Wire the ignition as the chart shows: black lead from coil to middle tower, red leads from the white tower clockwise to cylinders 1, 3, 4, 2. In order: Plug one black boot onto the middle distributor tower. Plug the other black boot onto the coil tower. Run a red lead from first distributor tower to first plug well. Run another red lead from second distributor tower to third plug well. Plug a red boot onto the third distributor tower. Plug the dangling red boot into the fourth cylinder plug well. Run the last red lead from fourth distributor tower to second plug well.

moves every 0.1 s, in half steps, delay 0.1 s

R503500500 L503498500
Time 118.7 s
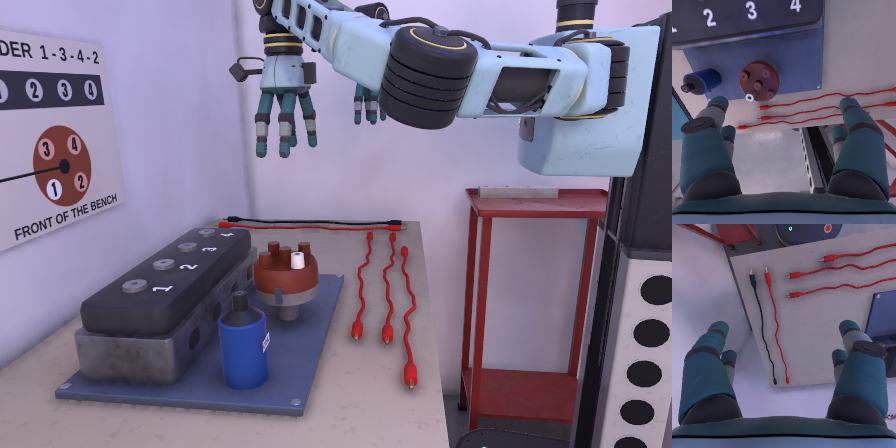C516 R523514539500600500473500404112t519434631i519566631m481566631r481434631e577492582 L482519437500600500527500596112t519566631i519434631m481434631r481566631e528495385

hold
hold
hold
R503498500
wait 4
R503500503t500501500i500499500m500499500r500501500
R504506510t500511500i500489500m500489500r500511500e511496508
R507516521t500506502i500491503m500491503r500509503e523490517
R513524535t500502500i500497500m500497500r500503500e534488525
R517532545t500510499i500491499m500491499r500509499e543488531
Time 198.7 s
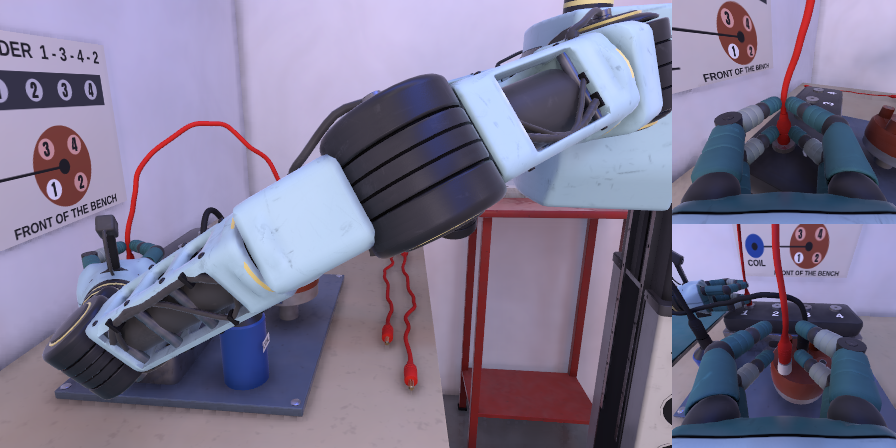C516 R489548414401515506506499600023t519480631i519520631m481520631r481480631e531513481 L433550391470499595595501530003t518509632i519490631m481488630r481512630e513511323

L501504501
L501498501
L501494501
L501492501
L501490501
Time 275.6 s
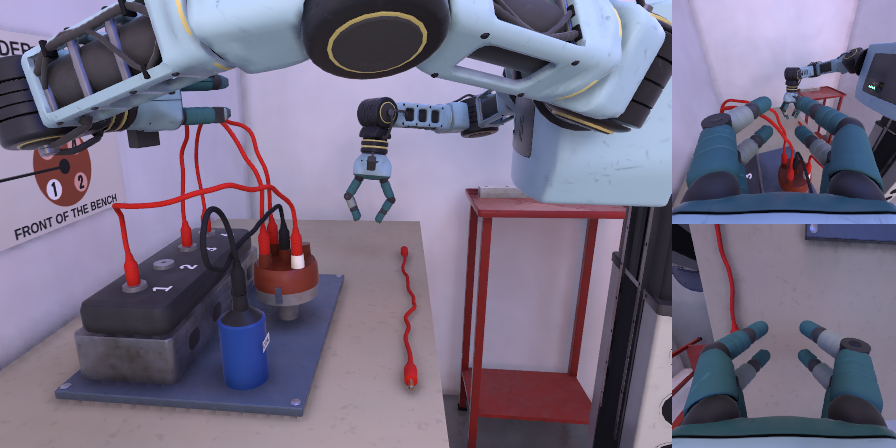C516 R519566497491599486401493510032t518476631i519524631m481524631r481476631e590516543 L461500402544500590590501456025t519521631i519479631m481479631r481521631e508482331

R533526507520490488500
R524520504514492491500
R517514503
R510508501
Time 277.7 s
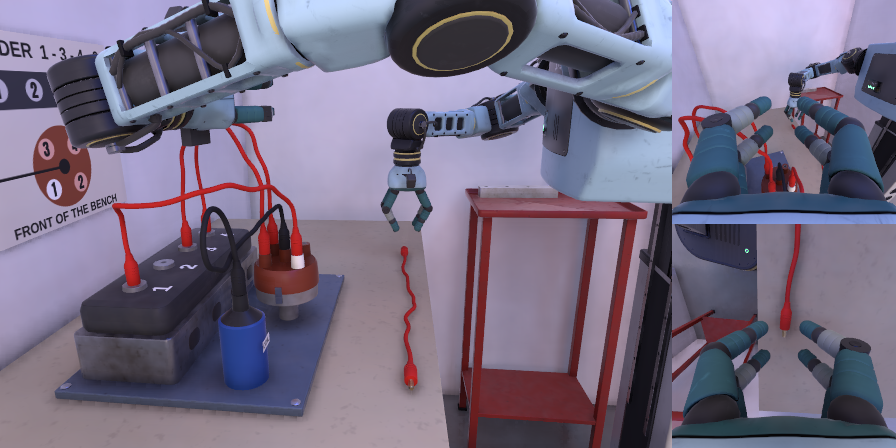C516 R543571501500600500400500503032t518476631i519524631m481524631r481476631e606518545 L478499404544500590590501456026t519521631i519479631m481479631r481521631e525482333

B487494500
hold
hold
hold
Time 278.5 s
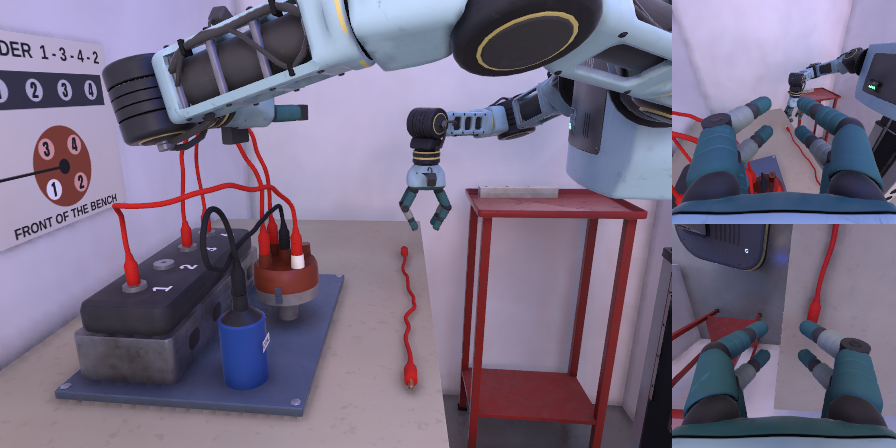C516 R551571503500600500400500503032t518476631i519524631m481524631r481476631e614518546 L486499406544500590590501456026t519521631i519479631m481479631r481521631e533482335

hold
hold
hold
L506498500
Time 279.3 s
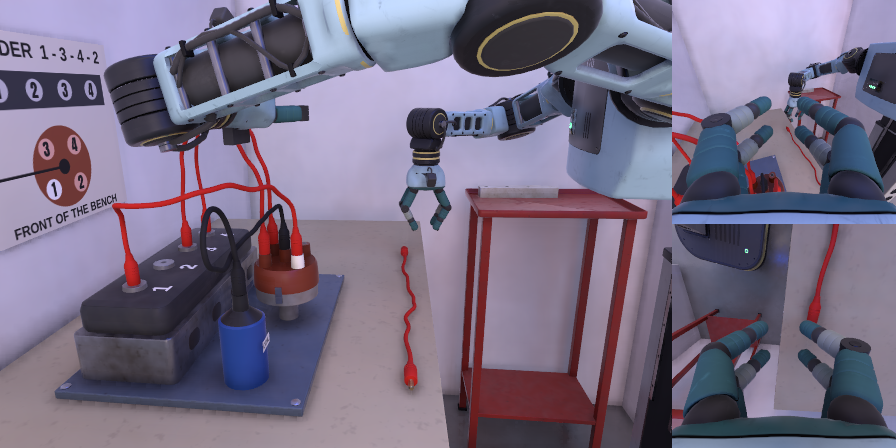C516 R550572503500600500400500503032t518476631i519524631m481524631r481476631e614518546 L485500406544500590590501456026t519521631i519479631m481479631r481521631e533482335

R494500494 L523528522504488504500
R494500494 L529538528504484504500
R494500494500502500500 L536550535506480506500
R494500494 L543558539504474507500
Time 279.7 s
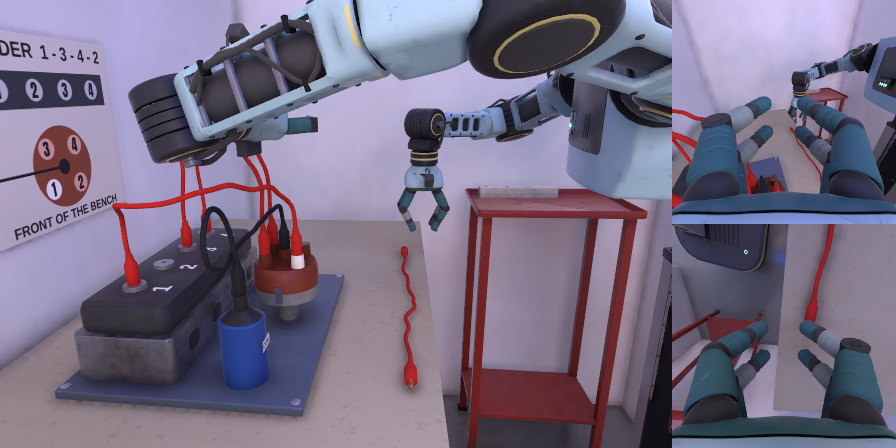C516 R549572502500600500400500503032t518476631i519524631m481524631r481476631e612519546 L488504409539499592592503461026t519521631i519479631m481479631r481521631e535483331

R494498494 L551566542502470510500
R496498496 L557570545496466513500t500501500i500499500m500499500r500501500
R496498496500502500500 L560574547492464514500
R496500496 L560578547486462514500m500499500r500501500
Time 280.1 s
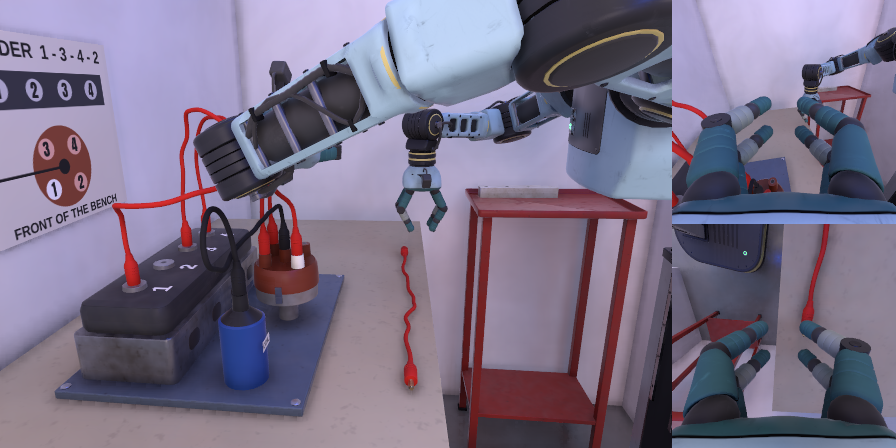C516 R548572501501600500400501504032t518476631i519524631m481524631r481476631e611520545 L494514416525498597596508475026t519521631i519479631m481479631r481521631e540486324

R496500496 L560582545482462516500m500499500
R494500494500502500500 L557582539478460514500i500499500m500499500r500501500
R494500494 L553582529473462513500
R494500494 L547582521468464510500t500501500m500499500r500501500
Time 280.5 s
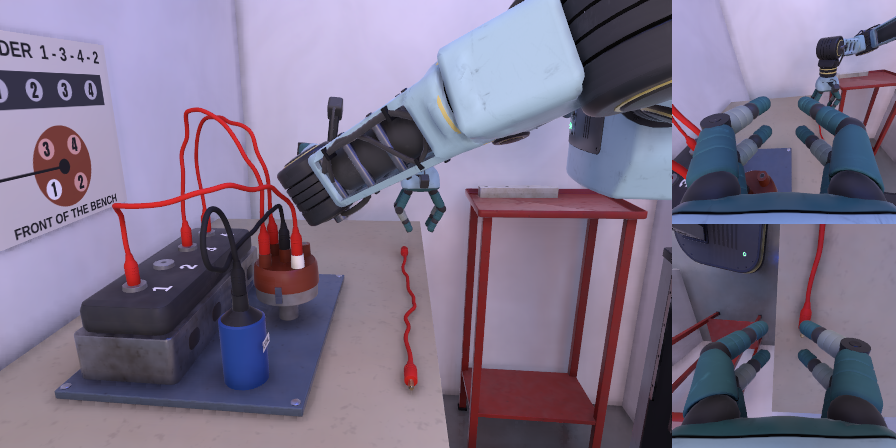C516 R547572500501600500400501505032t518476631i519524631m481524631r481476631e609521544 L502526423505507600599514494028t519522631i519478631m481478631r481522631e546490317

R494500494500502503500 L541582512463468509500
R494500494 L537580505460472509500i500499500r500501500
R493500493 L534576500458476506500
R493500493500502500500 L532570493456478505500t500501500m500499500
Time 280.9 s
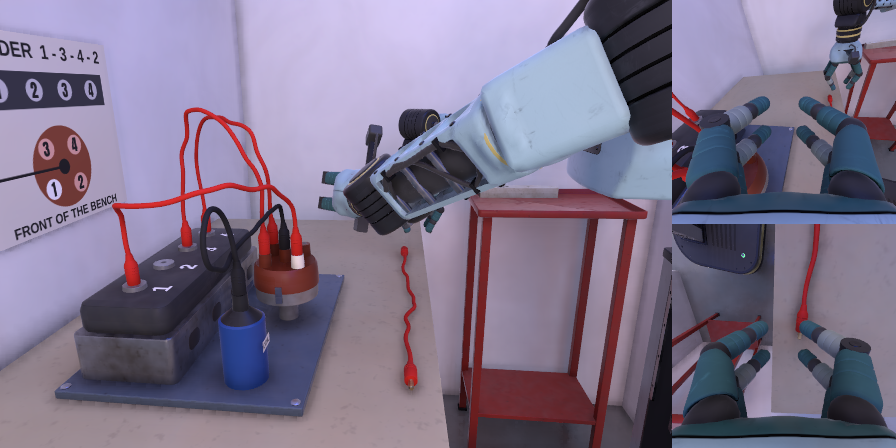C516 R546572500500600500400500506032t518476631i519524631m481524631r481476631e608522544 L508539426486524596598520509029t519523631i519477631m481477631r481523631e550493313

R493500493 L528564486455482503500
R494500494500504500500 L525558480453484502500i500499500r500501500e489466511
R494500494 L522554474450488499500e487466513
R494500494 L524552470450492496500m500499500
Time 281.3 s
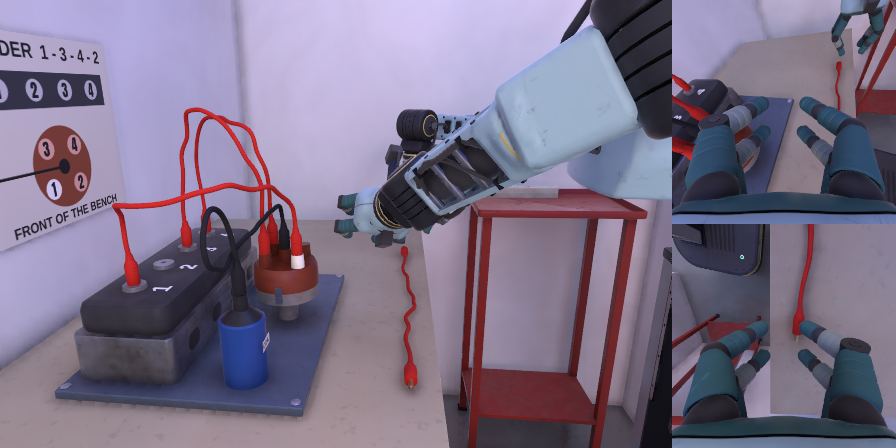C516 R544572499500600500400500507032t518476631i519524631m481524631r481476631e607523543 L512550424475544586596525514031t519524631i519477631m481476631r481523631e550491313

R494500494500502500500 L526550464449496495500
R494500494 L525546460449498492500
R494500494500502500500 L525542454450500491500
R494500494 L523538450450502491500e490484510
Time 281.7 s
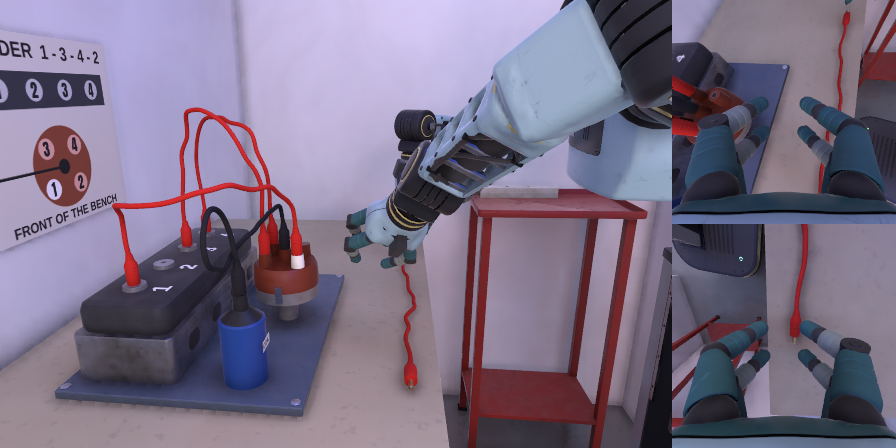C516 R543572498500600500400500509032t518476631i519524631m481524631r481476631e605524542 L516559418473568568596527511032t519524631i519476631m481476631r481524631e549486315

R493500493500502500500 L523534447450504488500e492490509
R493500493 L522532446452504486500
R493500493500502500500 L521528445453506485500e489496509
R493500496 L521526442453506485500e487498510
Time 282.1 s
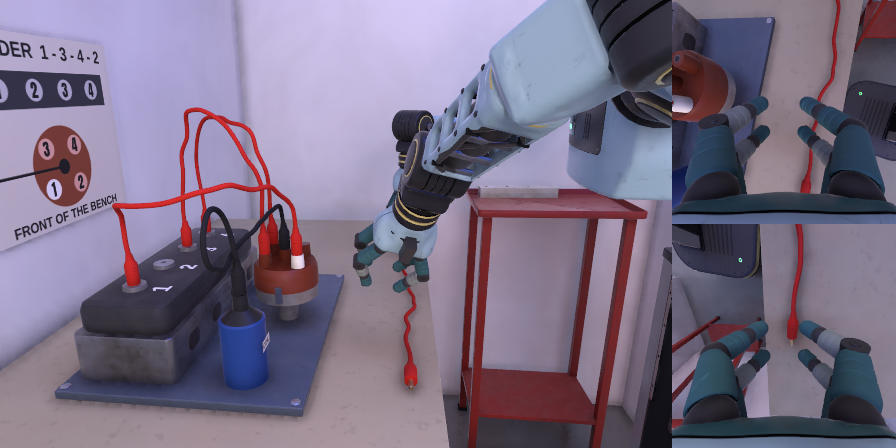C516 R542572497501600500400501510032t518476631i519524631m481524631r481476631e603524541 L519565409479585549597523503032t519524631i519476631m481476631r481524631e548485316

R494500494 L518522439453506485500e487504510
R494500494499502501500 L519522438455506484500e486504511
L516518440455508484500e483506514
R496498496 L514516446459508485500e482508516
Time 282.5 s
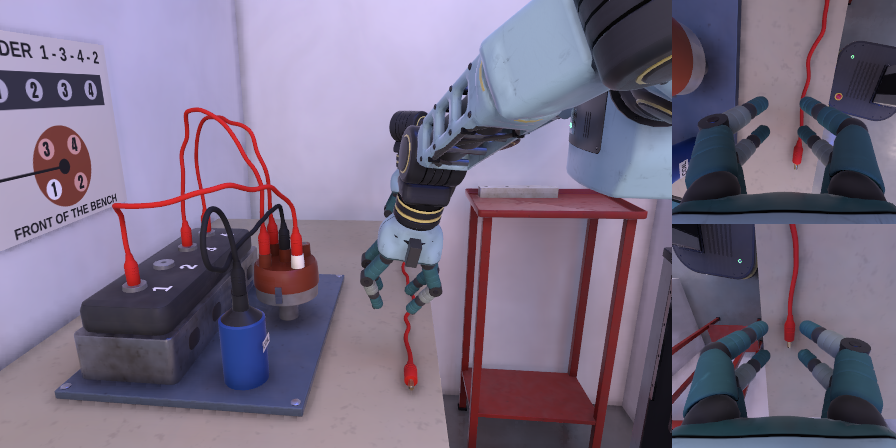C516 R541572496501600500401501510032t518476631i519524631m481524631r481476631e602525541 L522570399488595528599514495032t519524631i519476631m481476631r481524631e547486317

R496498496500502500500 L511512452463506486500e483512514
R494498494 L508510457469506486500
R494498494 L507508465474504489500e487514510
R494498494501502501500 L507508470479504490500
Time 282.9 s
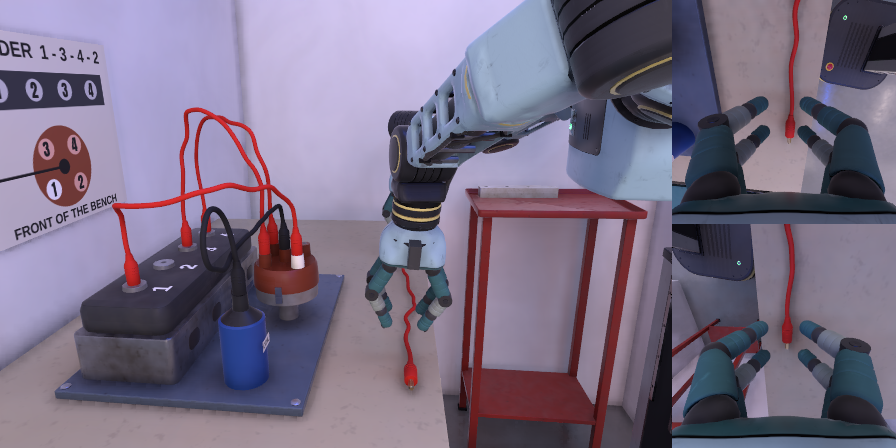C516 R539572495500600499401500511032t518476631i519524631m481524631r481476631e601525540 L524572391496600509599505489032t519524631i519476631m481476631r481524631e545487318

R496500496 L505504480486502494500
R496500496500502500500 L503502486489502497500e493512504
hold
hold
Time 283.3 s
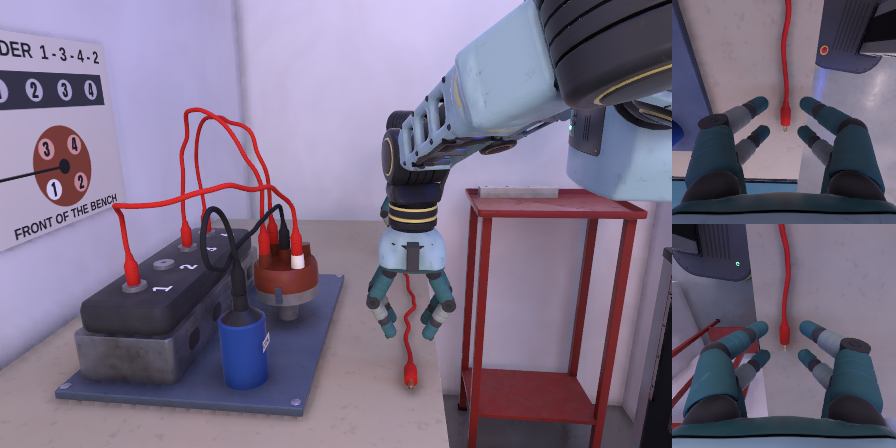C516 R539572495500600500401500512032t518476631i519524631m481524631r481476631e600526540 L524573388499600501599501487032t519524631i519476631m481476631r481524631e544488319

hold
hold
hold
R503506500t500502499i500497499m500496499r500504499 L504506499t500498499i500504499m500504499r500497499
R501516501t500506499i500491498m500491498r500509498 L506516497t500494499i500510498m500509498r500491498
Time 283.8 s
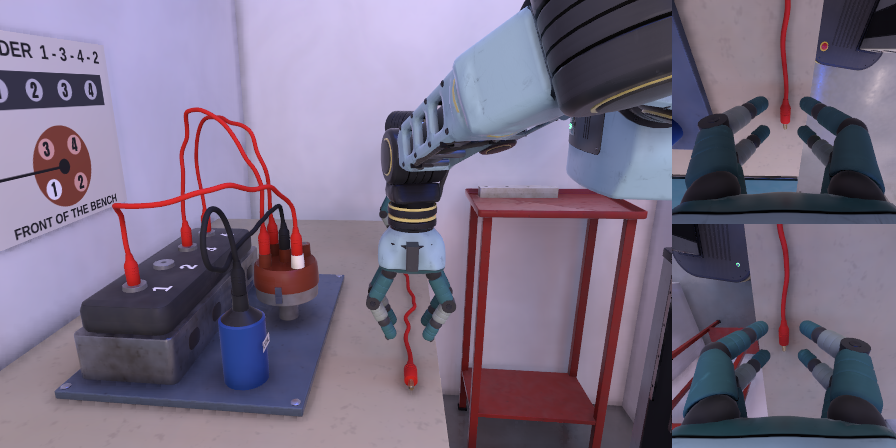C516 R538572494500600500401501512032t518476631i519524631m481524631r481476631e600526539 L524573388500600500599500487031t519524631i519476631m481476631r481524631e544490319

R501532501t500502499i500497499m500497499r500503499 L508532494t500498499i500504499m500503499r500497499e500524497
R500546500t500505499i500492498m500492498r500508498 L508546494t500495499i500508498m500508498r500492498
R501558501t500499501i500502501m500502501r500498501e503512494 L506556494t500501501i500497501m500498501r500502501e497542500
R503562500 L504560496
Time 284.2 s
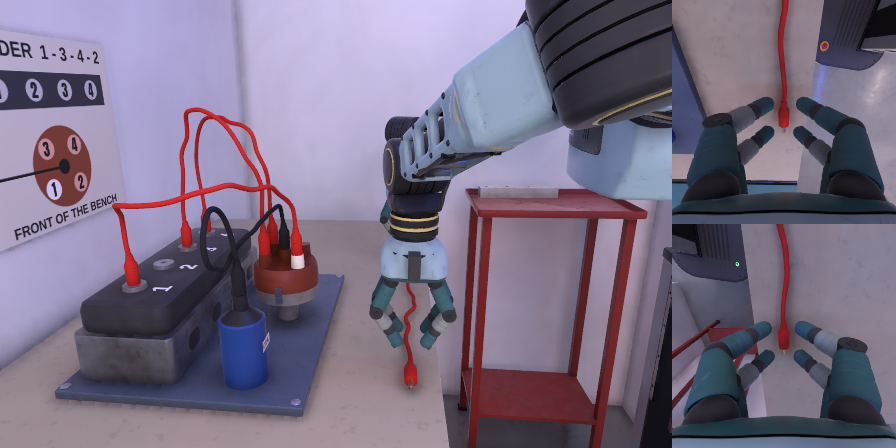C516 R538577495501600500401501512020t518481630i519517629m481517630r481483630e600527539 L525578387500600500599500487019t519519630i519484630m481483630r481517629e543493319

R503554500 L503552497
R503540500 L503538500
R503524500 L503522500
hold
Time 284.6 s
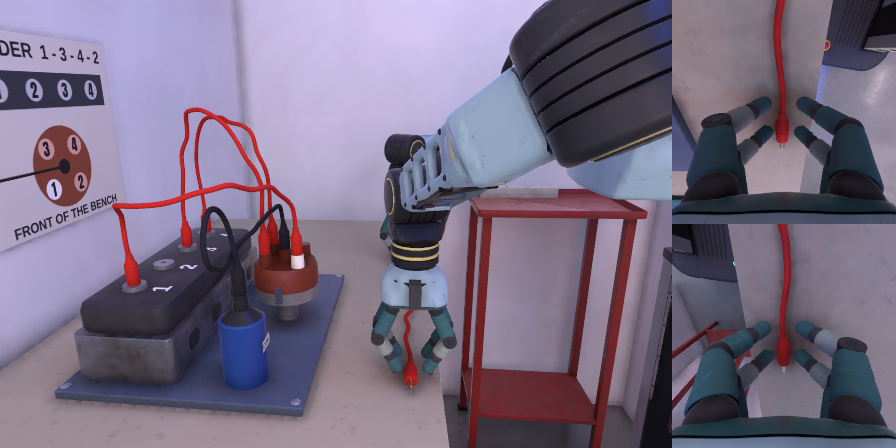C516 R538585495501600500401501512025t518479631i519520631m481520631r481480631e601529538 L525585387500600500599500487025t519521631i519480631m481480631r481520631e542497320

hold
hold
Rt500505500i500496500m500495500r500505500 Lt500495500i500505500m500505500r500496500
hold
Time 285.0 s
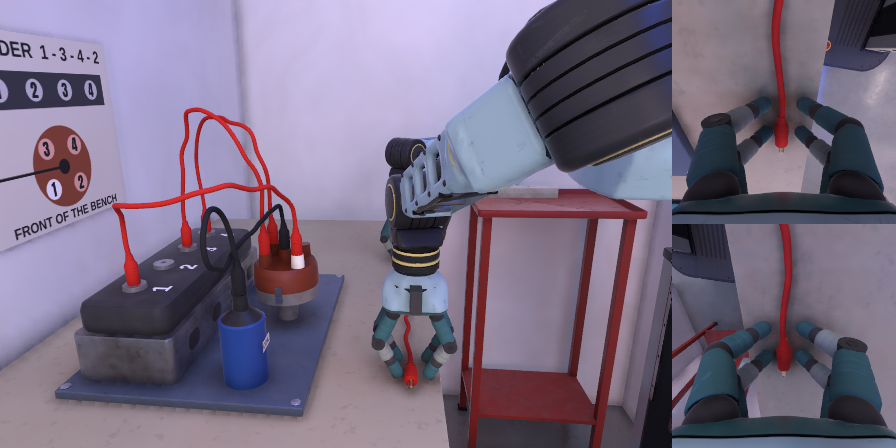C516 R538586495500600500401500512025t518479631i519520631m481521631r481480631e601529538 L525586387500600500599500487025t519520631i519479631m481479631r481520631e542497320

Rt500505500i500496500r500505500 Lt500495500i500505500m500505500r500495500
Rt500505500i500496500m500495500r500505500 Lt500495500i500505500m500505500r500496500
Rt500505500i500496500m500495500r500505500 Lt500495500i500505500m500505500r500496500
Rt500505500i500496500m500498500r500501500 Lt500495500i500505500m500501500r500495500
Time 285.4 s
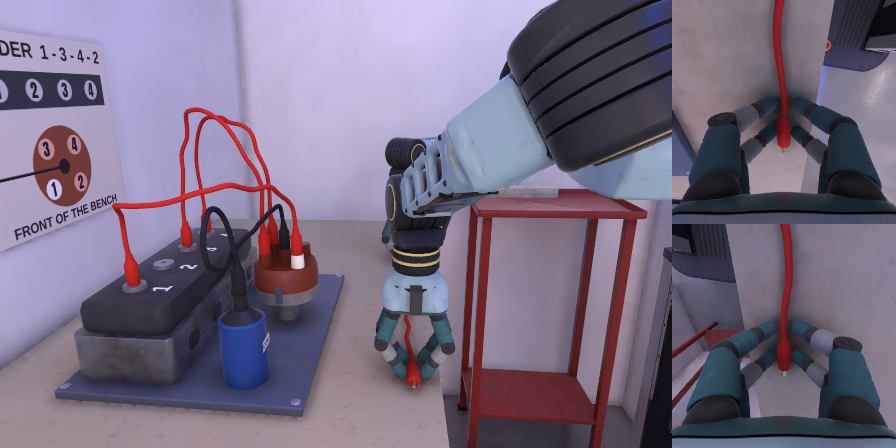C516 R538586495501600500401501512014t518486631i519515631m481516631r481485631e601529538 L525586387500600500599500487012t519514631i519486631m481485631r481516631e542497320

R500502500t500505500i500496501m500501500 Lt500495500i500505500m500499500r500501500
Rt500505500i500496501r500500499 Lt500495500i500505500r500501500
Rt500506500i500495500 Lt500495500i500505500
Rt500506500i500494500 Lt500494500i500506500
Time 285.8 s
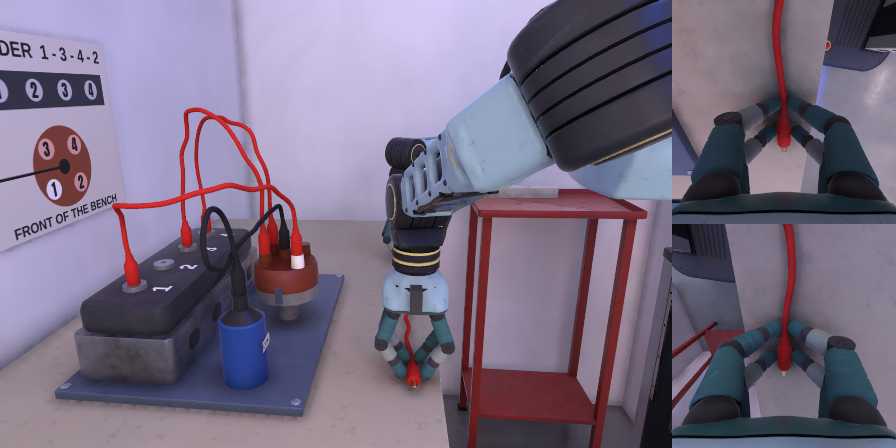C516 R538586495500600500401500512005t518491632i519512632m481517631r481484631e601529538 L526586387500600500599500487004t519510632i519489632m481484632r481516631e542497320

Rt500507499i500493499 Lt500493499i500507499
Rt500504498i500496498m500497499r500501500 Lt500494497i500508497m500506498r500494498
Rt500509496i500488495m500490497r500508498 Lt500489495i500515493m500513496r500487496
R500504500t500513494i500482492m500484494r500514495 Lt500485493i500521490m500518493r500482493
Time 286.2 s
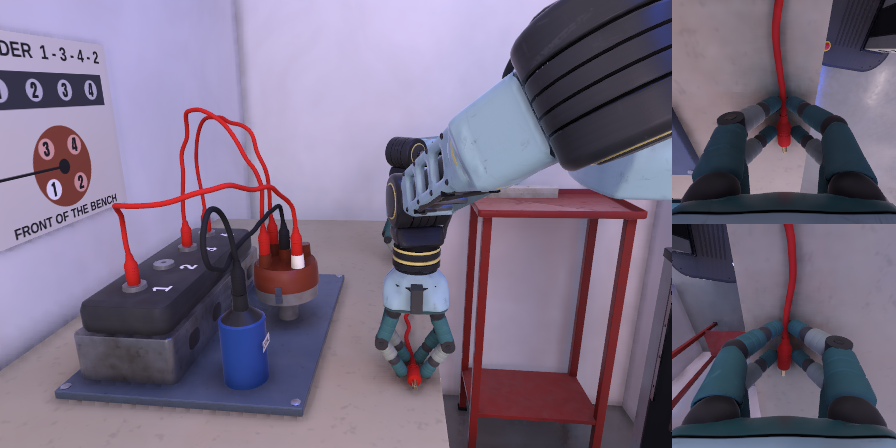C516 R538586495500600499401501512004t518491633i519512632m481516631r481485631e601529538 L526586387500600500599500487004t519510633i519490633m481485631r481515631e542497320

R500500497499502501500t500515493i500479490m500483493r500517493 L499500501500500500500t500485493i500521490m500518493r500483493
R499496496497502503500 L496494501503498500500r500483493
R496490493494502506500 L490486504507496501500
R493484487492504506500 L486474509513494504500
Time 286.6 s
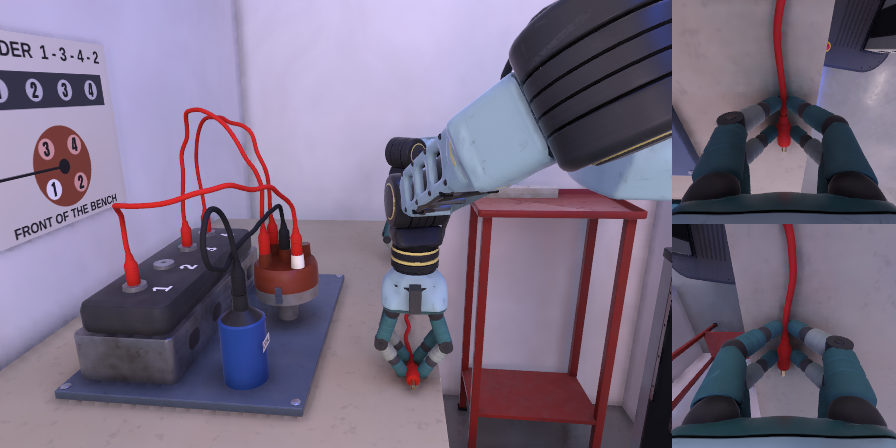C516 R538586494500600498401500513004t518492632i519511632m481514631r481487630e601529538 L525586387500600501599500487003t519509632i519490632m481486631r481514631e542497320

R491474483487504507500 L483460512518494504500
R486468478483506509500 L479448516523492505500
R480462472480506512500 L473438519528490505500
R476460468477508512500 L468430522533488507500
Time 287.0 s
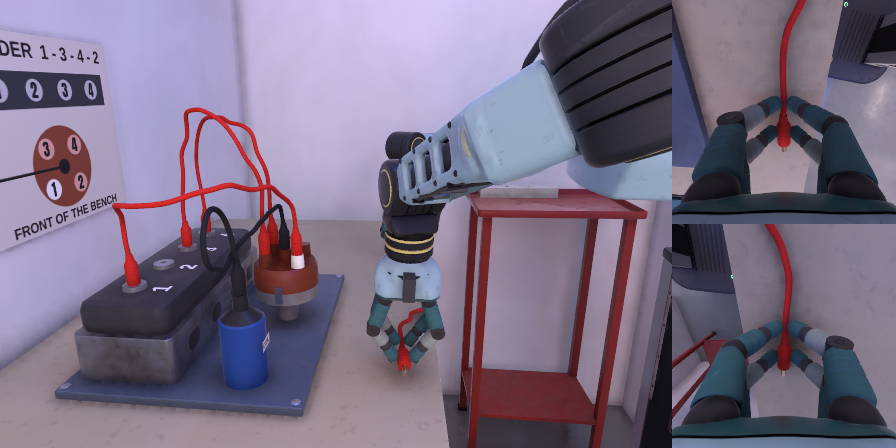C516 R535582491495599490401497516004t518492632i519511632m481514631r481487630e602528539 L521579389497599512600504492003t519509632i519490632m481486631r481513631e547496316

R471456464473508513500 L462422524540486508500
R470456459469508514500e501508496 L459416527544486509500
R467454457468508516500 L458410529545486511500
R466456455468510516500 L459408530545486511500
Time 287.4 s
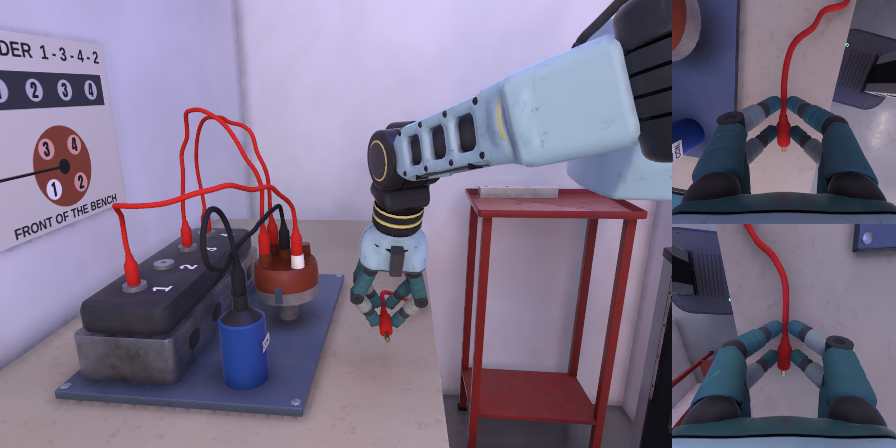C516 R531576486489597478402493520004t518492632i519511632m481514631r481487630e602528539 L516568393492595530600508499003t519509632i519490633m481486631r481513631e553496311

R464456454468510516500 L459406527545486511500
R464458454468510516500 L459406527545486511500
R463460452466508517500 L456406525545486511500
R463462452466508517500 L455406523547486512500
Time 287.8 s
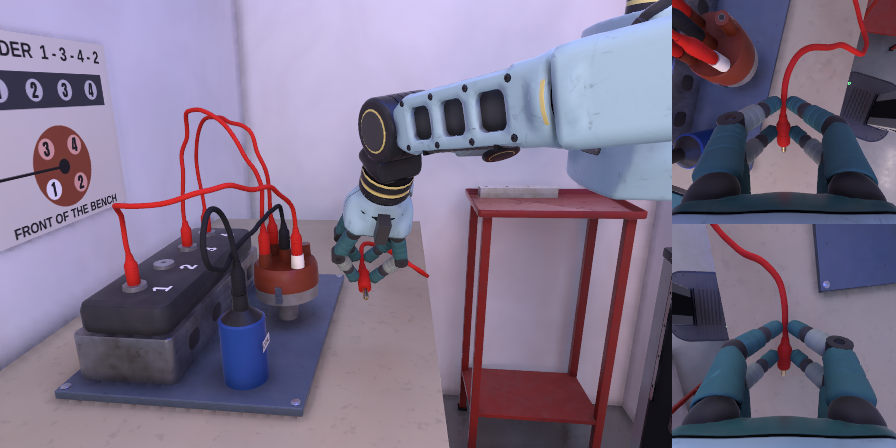C516 R525569478479591463404489527004t518492632i519511632m481514631r481487630e602530538 L509553398484585550599513509003t519509632i519490633m481486631r481513631e559496307

R463462452466508517500 L454406522547484512500m500518492
R464462451466510515500 L455408520548484511500
R463462449466510515500 L456410522547484509500
R464462448466510515500 L456412522547486509500
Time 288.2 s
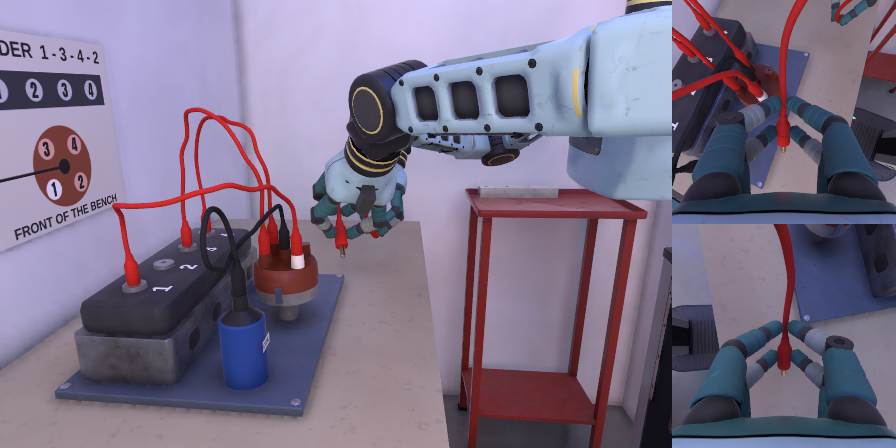C516 R519563470470581449407486533004t518492632i519511632m481514631r481487630e601532536 L502539402475569568597515520003t519509632i519490633m481486631r481513631e563496305

R464462448466508517500 L455414520547486512500
R463462449466508517500 L454414519547484512500
R463462449466508517500 L452418518545482514500
R463462449466510515500 L448422516544480512500
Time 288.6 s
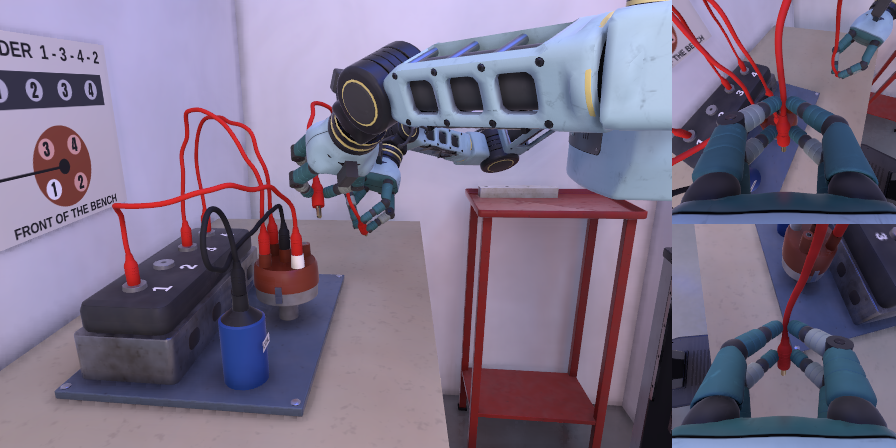C516 R512557462462568438409485540004t518492632i519511632m481514631r481487630e600535533 L494525405466549580594513531003t519509632i519490633m481486631r481513631e565496305

R463462449466510515500 L444432515544478512500
R464464448466510515500 L436442511541476512500
R465464449468510516500 L429452506540472514500
R465466449468510516500e494518477 L421462501534468514500e466488517
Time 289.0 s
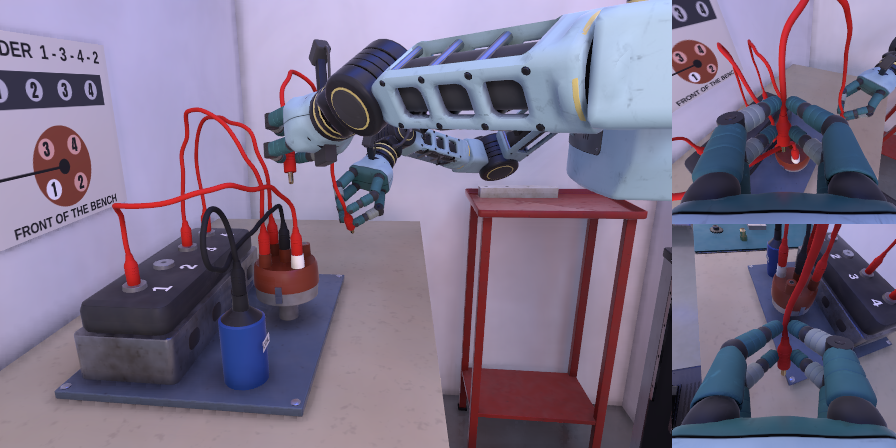C516 R506551454454553429413487547004t518492632i519511632m481514631r481487630e598539529 L485514407455528584589510545003t519509632i519490633m481486631r481513631e563496305

R468468449468510516500e492534456 L417474502531464514500e456468525
R468470449468510516500 L414482500526462514500
R468474449466510515500 L412486498521458512500
R467478451466510515500 L408490494517454508500e440450545
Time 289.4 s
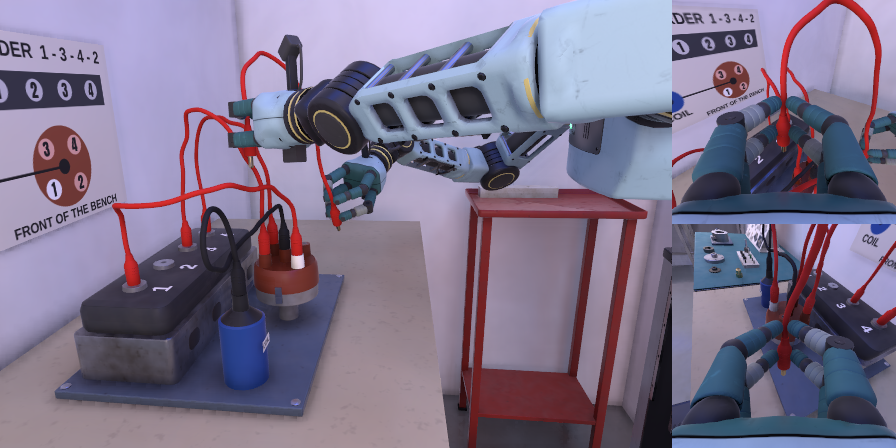C516 R500546446447536424416488553004t518492632i519511632m481514631r481487630e596544523 L471509408439511578579507561003t519509632i519490633m481486631r481513631e557493308

R468482449468512513500 L408494494513450507500
R468488449468514513500 L411498497510450504500e434474556
R470492451470514513500 L418502501509452503500
R471496455473514510500 L426502504507456501500
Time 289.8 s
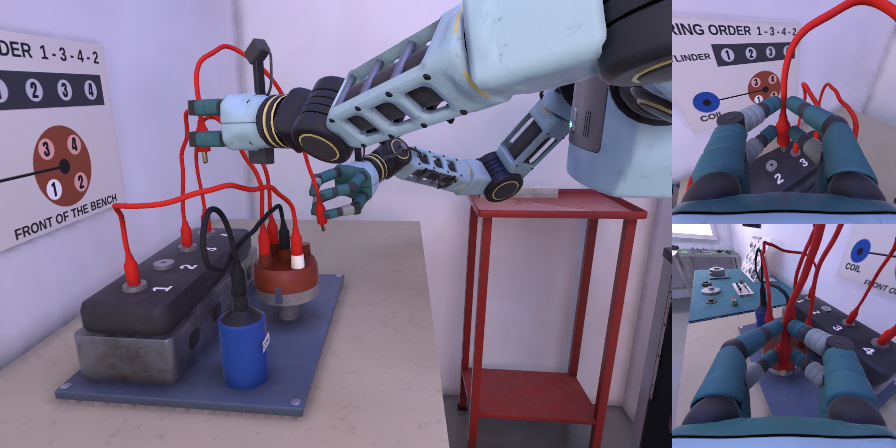C516 R495543438440519422420493560004t518492632i519511632m481514631r481487630e595549515 L456507407421503562562504579003t519509632i519490633m481486631r481512631e549486315

R476498459477514509500 L441502506506460500500
R478502465479512507500 L453502508504466501500
R484504470483512506500 L466502509503472500500
R486502478486510506500 L475502509501476501500
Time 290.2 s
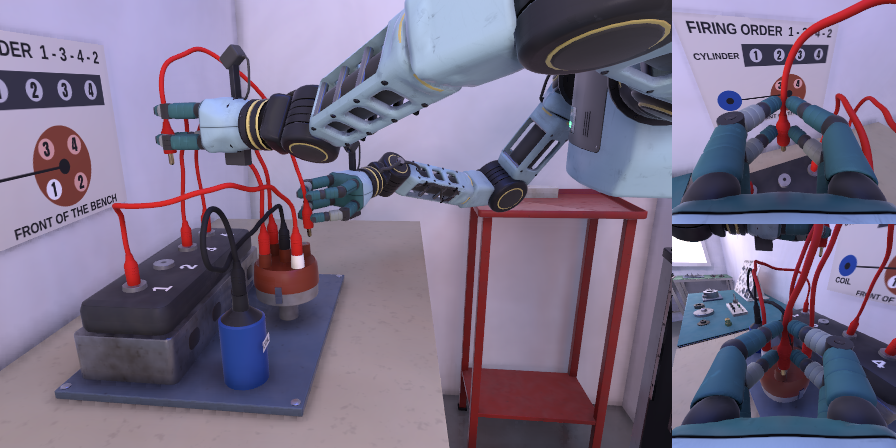C516 R490543432434506425425497566004t518492632i519511632m481514631r481487630e594553507 L446508407410500544544501590003t519509632i519490633m481486631r481512631e540483324

R491502483490508504500 L482500507500482500500
R494502489 L489500506500488500500
R500502494 L494498503
R503500497497502500500
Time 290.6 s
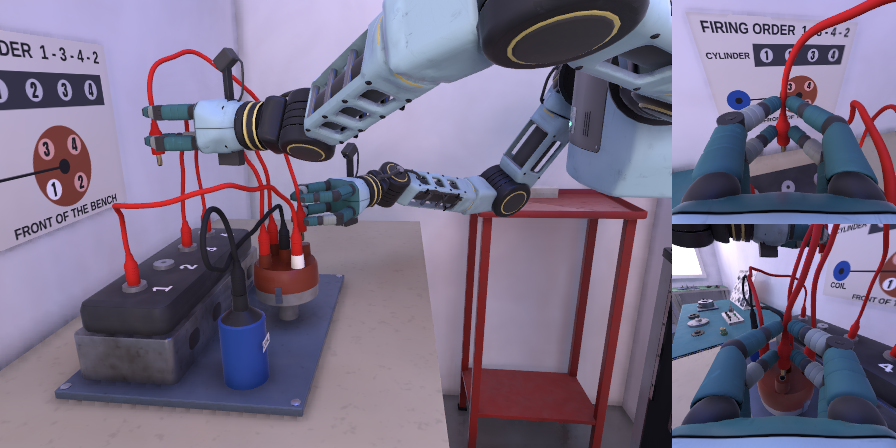C516 R488543429431501427427499569004t518492632i519511632m481514631r481487630e594554502 L443508407407500536536501593003t519509632i519490633m481486631r481512631e537482329

hold
hold
hold
R506498503503500503500
R510498504506500506500
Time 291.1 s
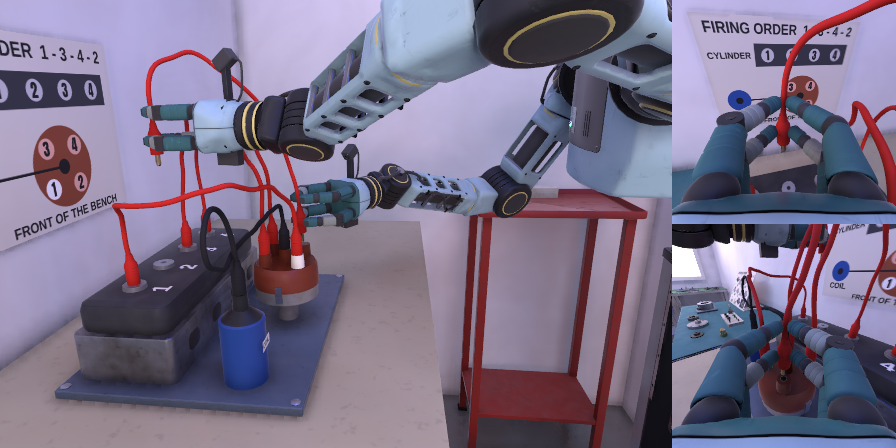C516 R488543428431500428428500569004t518492632i519511632m481514631r481487630e594555502 L442508407406500535535501594003t519509632i519490633m481486631r481512631e536482330

R510500504
R509500503504500504500
R507502501
hold
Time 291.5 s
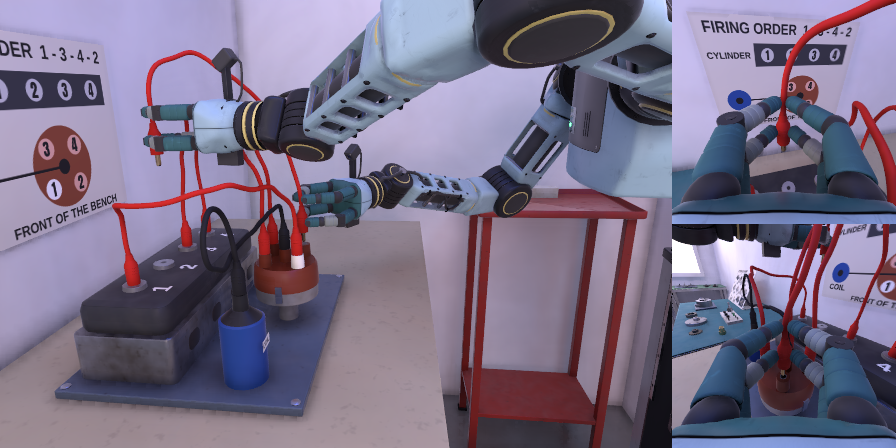C516 R489544429431501428428497569004t518492632i519511632m481514631r481487630e595555503 L442508407406500535535501594003t519509632i519490633m481486631r481512631e536482330

R504504501
R504504501
R503506503
R503506503
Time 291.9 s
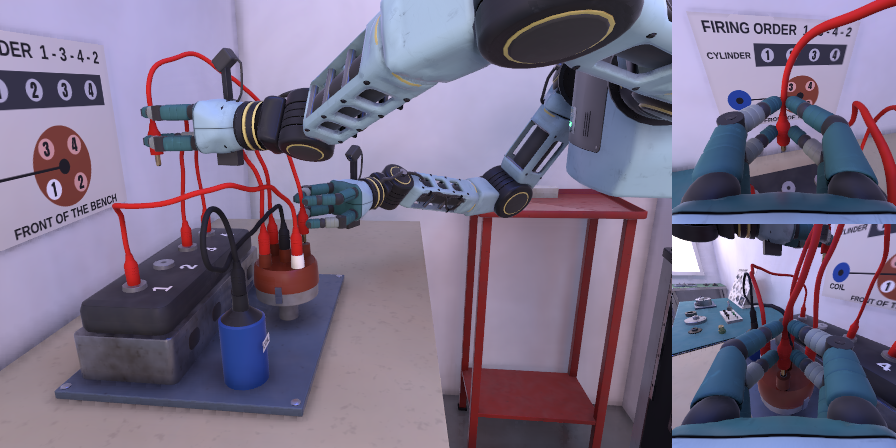C516 R489544429431501428428496569004t518492632i519511632m481514631r481487630e595555503 L442508407406500535535501594003t519509632i519490633m481486631r481512631e536482330

hold
hold
R503500500
hold
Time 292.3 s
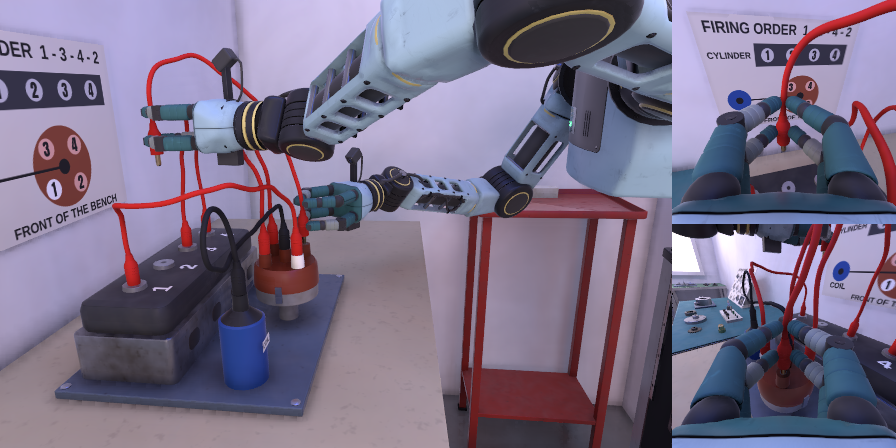C516 R489545429431501428428496569004t518492632i519511632m481514631r481487630e596555503 L443508407406500535535501594003t519509632i519490633m481486631r481512631e536482330

hold
R503502503t500520489i500472484m500476488r500523488
R503506503t500526485i500464477m500468481r500531482
R503512503t500526484i500464476m500468480r500531481
R501516501
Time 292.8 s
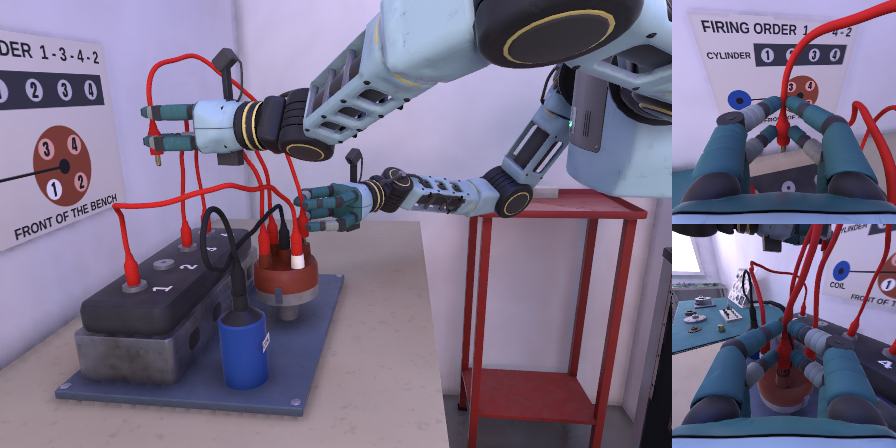C516 R489546429431500428428496569003t518492632i519511632m481513631r481487630e596555503 L443508407406500535535501594003t519509632i519490633m481486631r481512631e536482330

R501518501r500531481
R501520501
R501522501 L501498501
R503524500
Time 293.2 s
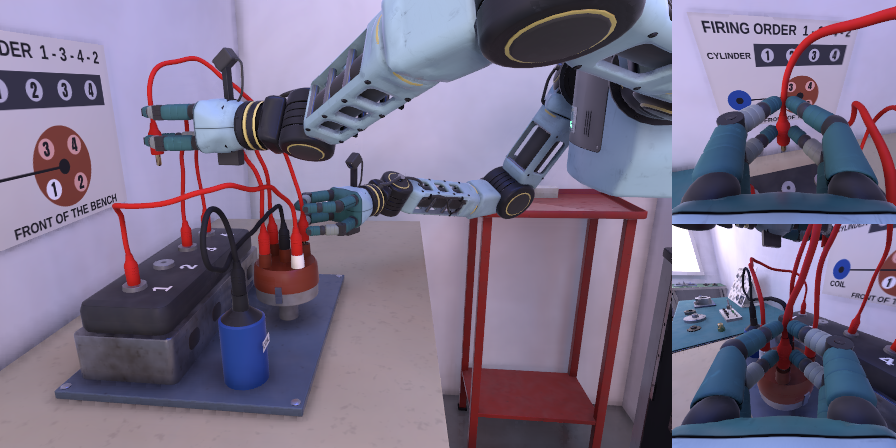C516 R489547429431500428428496569003t518492632i519511632m481513630r481487630e596555502 L443508407406500535535501594003t519509632i519490633m481486631r481512631e536482330

R500524500
R500522500
hold
hold
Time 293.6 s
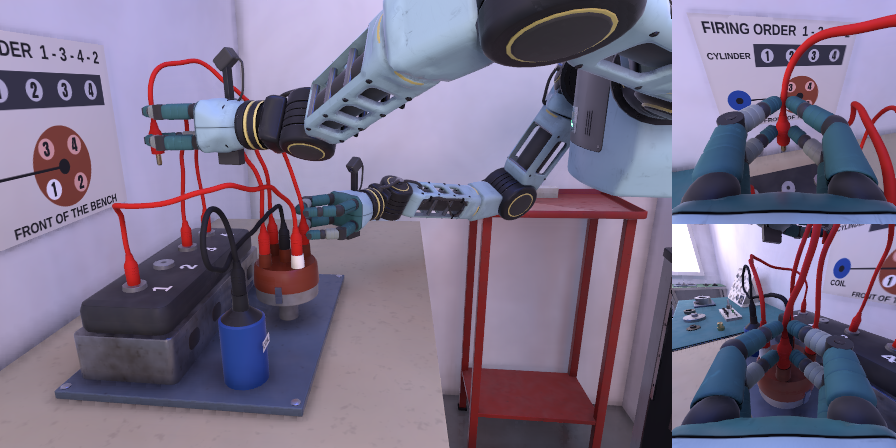C516 R489549429431499428428496569003t518492632i519511632m481513630r481487630e596556501 L443508407406500535535501594003t519509632i519490633m481486631r481512631e536482330

hold
hold
R501512501
R501506501
R501500501
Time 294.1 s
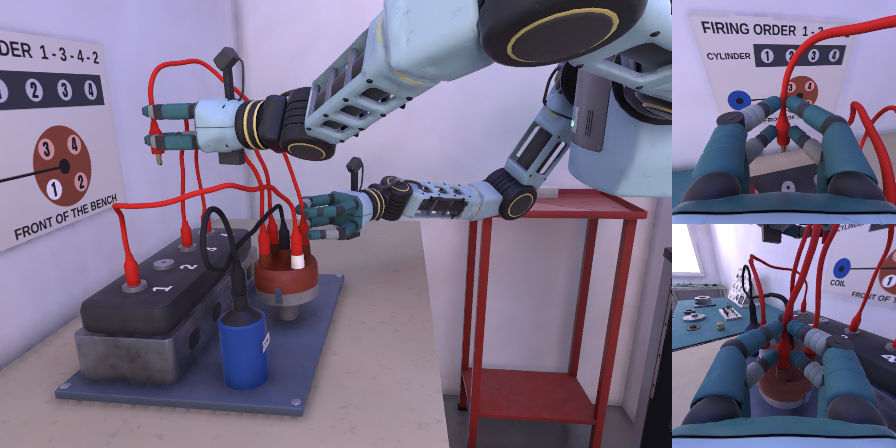C516 R489549429431499428428496569003t518492632i519511632m481513630r481487630e596556501 L443508407406500535535501594003t519509632i519490633m481486631r481512631e536482330

R501494501
R501490501
R501486501
hold
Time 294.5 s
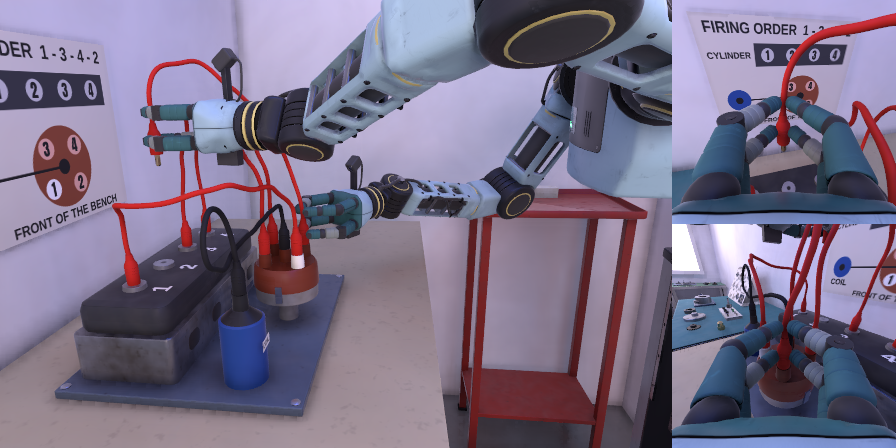C516 R489548429431501428428496569003t518492632i519511632m481513630r481487630e596555502 L442508407406500535535501594003t519509632i519490633m481486631r481512631e536482330

hold
hold
hold
Rm500469481 L506502503
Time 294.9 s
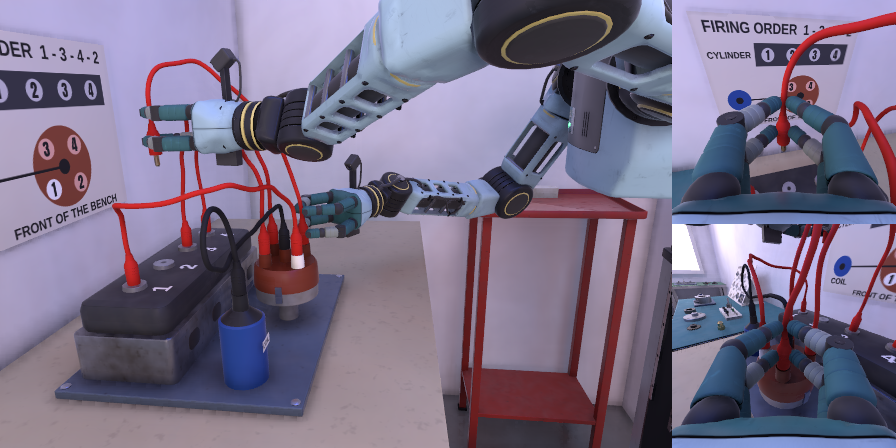C516 R489548429431501428428496569003t518492632i519511632m481513630r481487630e596555503 L442508407406500535535501594003t519509632i519490633m481486631r481512631e536482329

Rt500519489i500472484m500476487r500524487 L503508506
Rt500502496i500492495m500493497r500507497 L499520510499500501500
R504492501t500490499i500507499m500505501r500495501 L494532514
R513492510t500489500i500510500m500507501r500494501 L492546517
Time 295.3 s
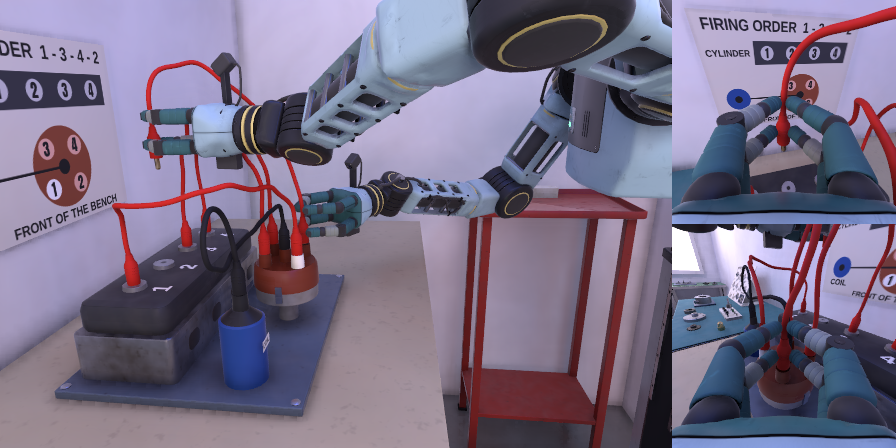C516 R489548429431501428428496569004t518490631i519510631m481513630r481486631e596555503 L442510408406500535535501594003t519509632i519490633m481486631r481512631e536482330

R526494522t500490500i500511500m500508500r500494500 L492554517499500501500
R541500541t500496500i500505500m500505500r500496500 L490560516
R554494556m500501500r500499500e551508545 L492560514
R559490560 L494560511e483526526
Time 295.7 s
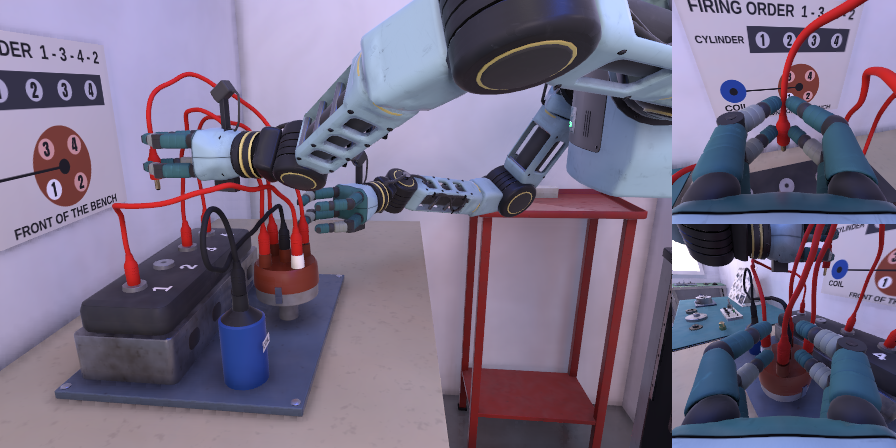C516 R492547433430501428428496569024t518480631i519520631m481520631r481480631e598555505 L440518410406500535535502594003t519509632i519490633m481486631r481512631e533486334

R557486556 L497560509
R547486543 L499560507e487540519
R534488531 L499562504
R520492517 L499564504
